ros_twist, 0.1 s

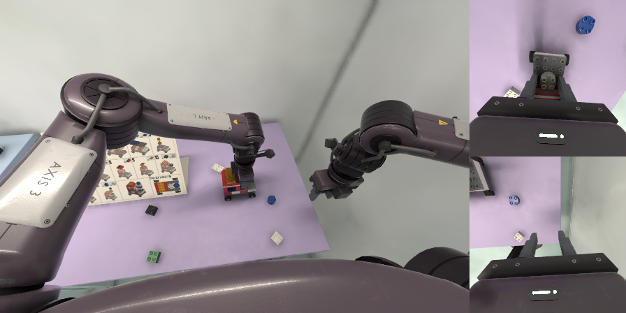R 319 -298 172, 0 0 -100, 2 -100 0, 43. L 452 -81 76, 0 0 -100, -100 -2 0, 42. Base. Camera 129 -12 664, 60 -7 -80, -12 -99 0

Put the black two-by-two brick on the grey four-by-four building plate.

right_twist: {linear: {x: 0.000, y: 0.000, z: 0.000}, angular: {x: 0.00, y: 0.00, z: 0.00}}
right_gripper: {position: 0.043}
left_twist: {linear: {x: 0.001, y: 0.000, z: 0.114}, angular: {x: 0.00, y: 0.00, z: 0.00}}
left_gripper: {position: 0.042}
cmd_vel: {linear: {x: 0.000, y: 0.000}, angular: {z: 0.00}}
